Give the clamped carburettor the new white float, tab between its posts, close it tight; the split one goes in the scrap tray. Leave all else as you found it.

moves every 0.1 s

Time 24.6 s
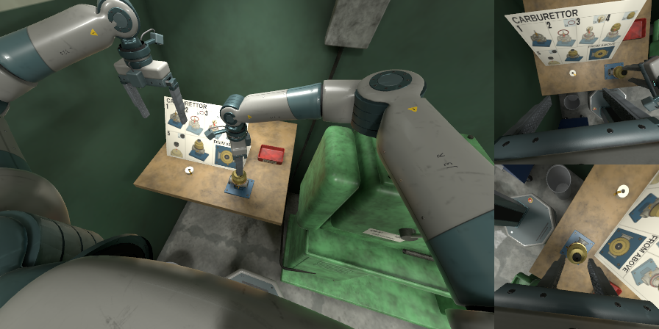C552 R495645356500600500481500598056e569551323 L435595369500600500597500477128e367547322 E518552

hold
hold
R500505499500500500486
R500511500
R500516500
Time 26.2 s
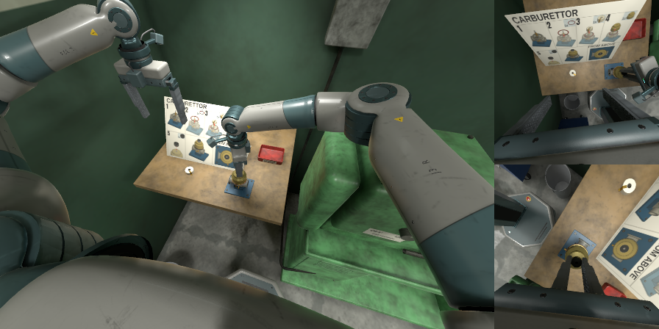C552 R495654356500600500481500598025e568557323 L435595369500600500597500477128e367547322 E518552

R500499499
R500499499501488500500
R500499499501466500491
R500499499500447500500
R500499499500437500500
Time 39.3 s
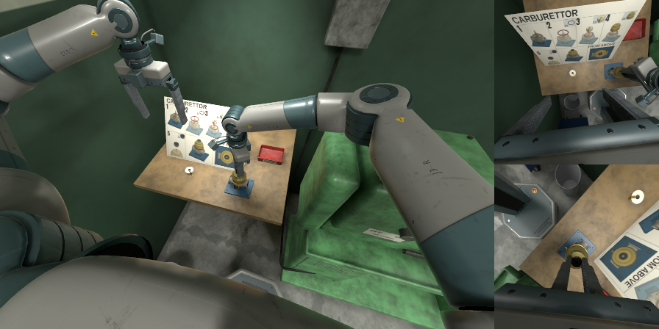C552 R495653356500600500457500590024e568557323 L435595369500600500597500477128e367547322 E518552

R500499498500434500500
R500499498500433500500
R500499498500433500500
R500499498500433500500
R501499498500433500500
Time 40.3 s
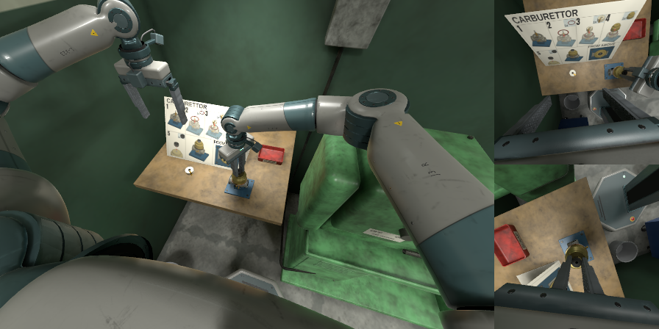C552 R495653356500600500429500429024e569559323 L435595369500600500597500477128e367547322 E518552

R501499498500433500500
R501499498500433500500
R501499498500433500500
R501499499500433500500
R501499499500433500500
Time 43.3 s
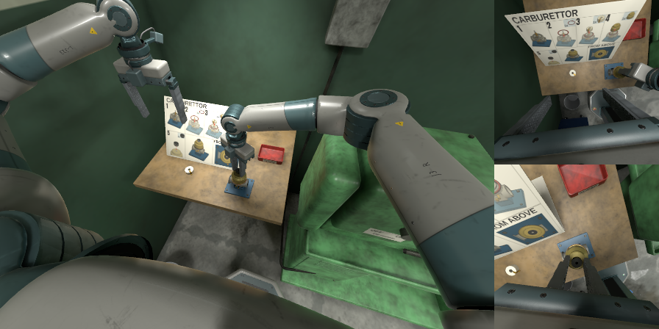C552 R495653356500600500564500423034e569559323 L435594369500600500597500477128e367547322 E518552

R501499498500566500500
R500499498500566500500
R500499498500566500500
R501499499501566500500
R501499499501566500500
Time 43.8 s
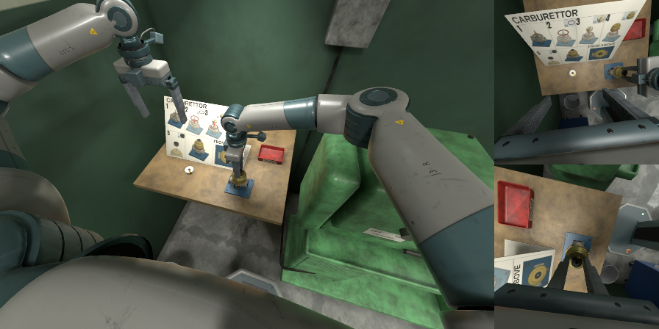C552 R495653356500600499469500405034e568558323 L435595369500600500597500477128e367547322 E518552

R501499498501565500500
R501499498500565500500
R501499498500566500500
R501499499500566500500e497497500
R500499499500566500500
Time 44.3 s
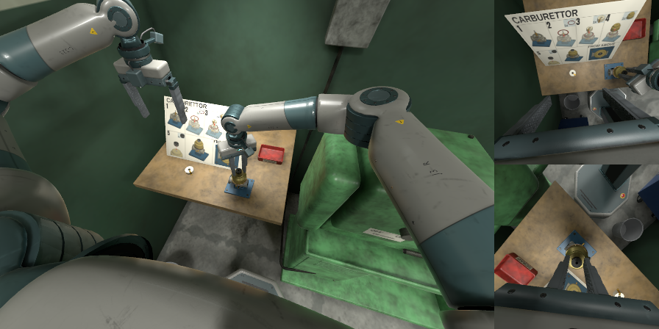C552 R495653356500600500407500464034e568558323 L435595369500600500597500477128e367547322 E518552

R500499499500566500500
R500498499501566500500
R501498499501566500500
R501498498500565500500
R501499498500566500500
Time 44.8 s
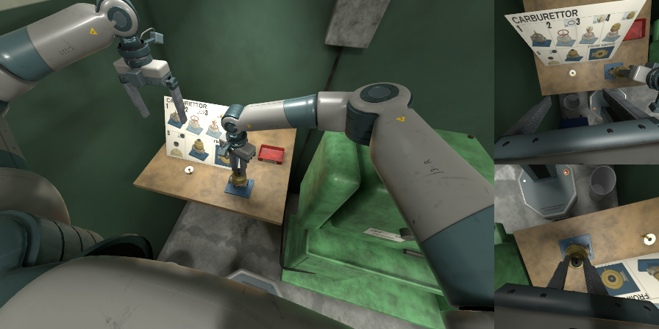C552 R495652356500600500426500567034e568556323 L435595369500600500597500477128e367547322 E518552

R501499498500563500500
R500499499500548500500
R500499499500529500483
R500499499500512500500
R501499498500498500500
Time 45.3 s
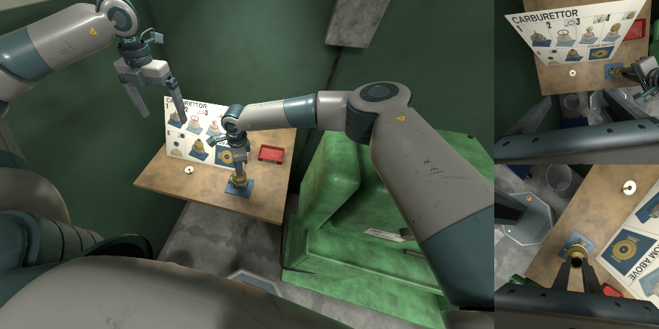C552 R495652356500600500480500598024e568556323 L435595369500600500597500477128e367547323 E518552

R501499498500475500500
R501499498500454500500
R501499498500440500492
R501499499500435500500
R501499499500433500500
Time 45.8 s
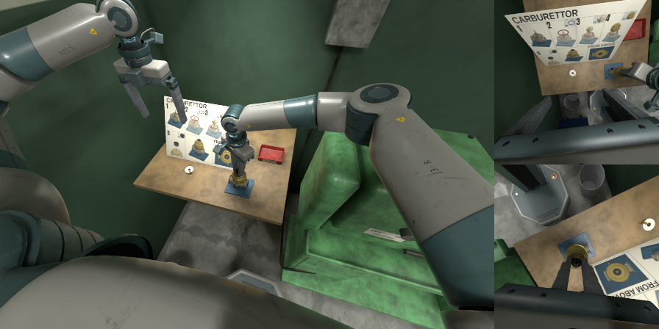C552 R495652356500600500426500567024e568557323 L435595369500600500597500477128e367547322 E518552

R501499499500433500500
R501499499500433500500
R501499499500433500500e498502500
R501500499500433500500
R501500499500433500500
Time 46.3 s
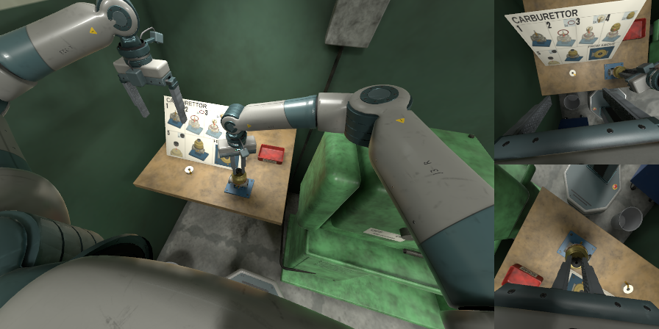C552 R495652356500600500404500472024e568557323 L435594369500600500597500477128e367547323 E518552

R501500499500433500500
R501500499500433500500
R501500499500433500500
R500500499500433500500
R501500499500433500500
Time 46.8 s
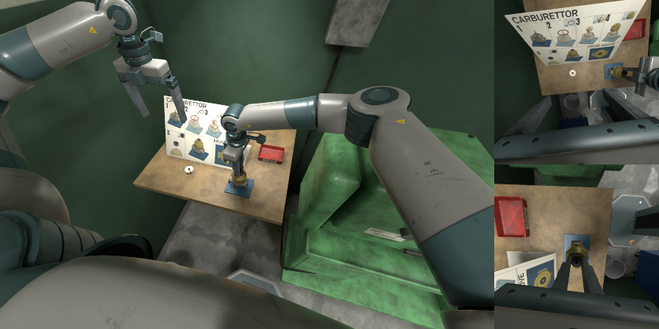C552 R495652356500600500473500404024e569558323 L435594370500600500597500477128e367547323 E518552

R501500499500433500500
R501500499500433500500
R501500499500433500500
R501500499500433500500e498501500
R501500499500433500500
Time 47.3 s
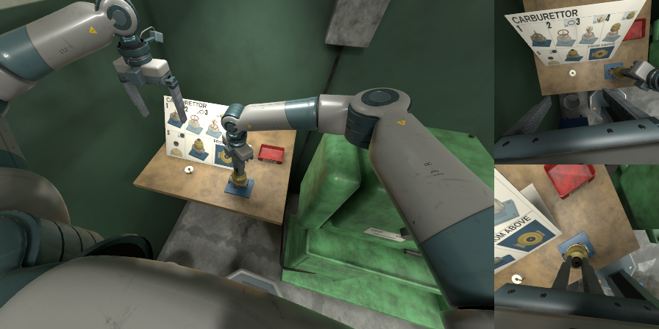C552 R495652356500600500567500426024e569559323 L435594369500600500597500477128e367547323 E518552

R501500499500433500500
R501500499500433500500
R501500499500433500500
R501500499500433500500
R501500499500433500500
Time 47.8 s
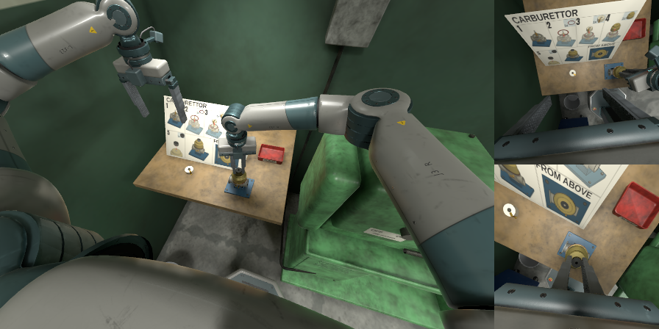C552 R495652356500600500598500518024e569559323 L435594369500600500597500477128e368547323 E518552

R501500499500437500500
R501500499500456500500
R501500499500477500500
hold
hold
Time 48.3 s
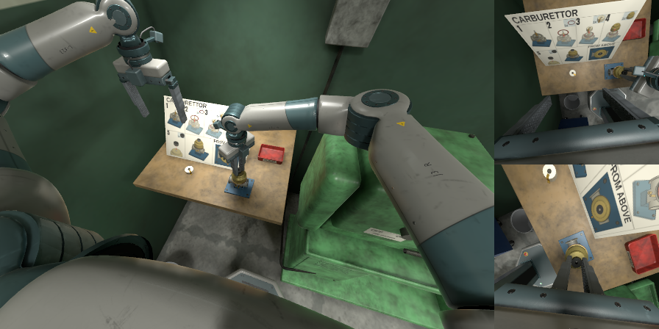C552 R495652356500600500571500570024e569560323 L435594369500600500597500477128e367547323 E518552

hold
R501500499500503500515
R501499498500510500511
R501499498500528500500
R500498498500547500500
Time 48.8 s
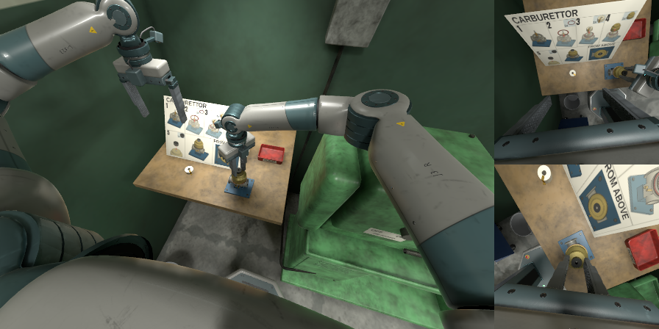C552 R495652356500600500579500561035e569560322 L435594369500600500597500477128e367547322 E518552

R501498499500559500500e497497500
R500498499500564500500
R501499499500566500500
R500500498500566500500
R501499498500566500500
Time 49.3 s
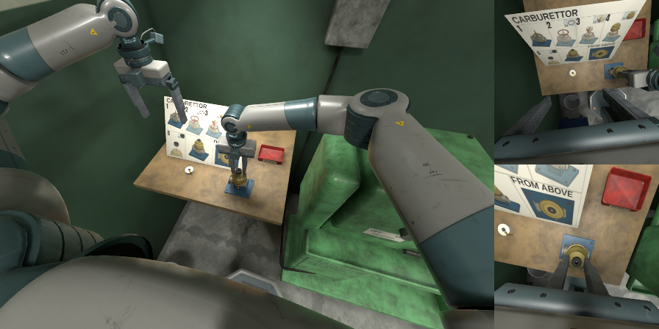C552 R495653356500600500596500472035e569559323 L435595369500600500597500477128e367547322 E518552

R501499499500566500500
R501499499500566500500
R500499498500566500500
R500499498501566500500
R500499498501566500500
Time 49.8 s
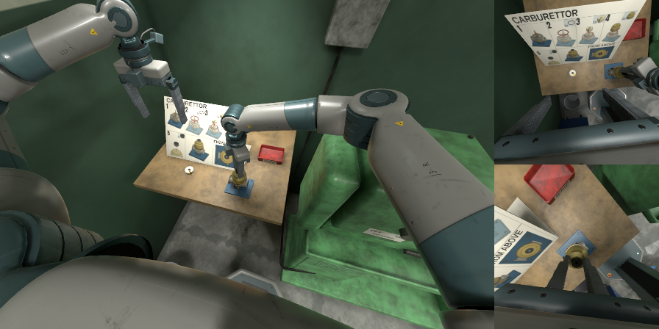C552 R495653356500600499528499404035e569559323 L435595369500600500597500477128e367547322 E518552

R501499499501566500500e498497500
R501499499500566500500
R501499499500566500500
R501499498500566500500
R501499498500566500500
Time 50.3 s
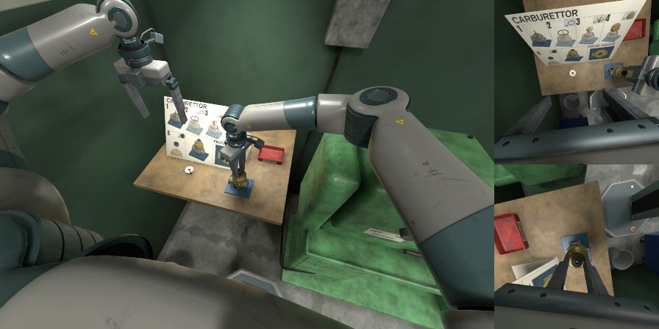C552 R495653356500600500434500425035e568558323 L435595369500600500597500477128e367547322 E518552

R501499498500566500500
R501499499500566500500
R501499499501566500500
R500499499501566500500e497496500
R500499498500566500500
